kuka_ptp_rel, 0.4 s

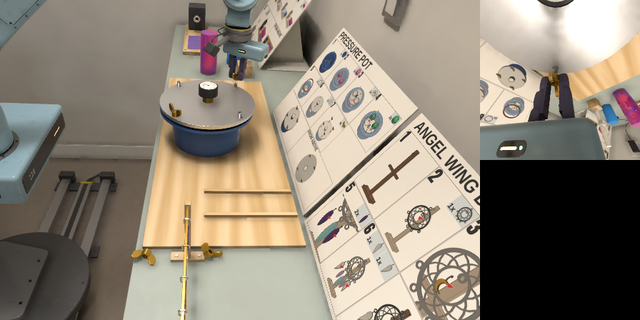R joints -12 42 1 74 -22 76 -68, 652 132 158, 0 0 -100, -87 50 0, 14. Torso joints 448. Base. Camera 565 -737 549, 11 79 -60, 99 -8 8

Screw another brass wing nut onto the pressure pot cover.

PTP_REL {A1 0.10, A2 0.09, A3 0.05, A4 0.66, A5 0.28, A6 -0.91, A7 0.28}
GRIP(0.3)
